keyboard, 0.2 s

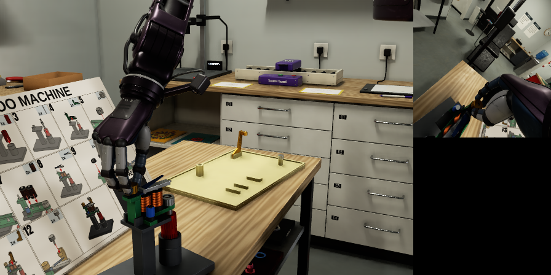R -108 233 603, 0 100 0, -49 0 -87, 11, tips 15 28 104, 21 53 106, 5 50 104, -8 34 49, -18 33 44. Base. Camera 402, 0 27 96, 100 0 0

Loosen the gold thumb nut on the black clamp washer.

> q1 x11 thumb 1 -9 3 index 1 7 2 middle -1 3 1
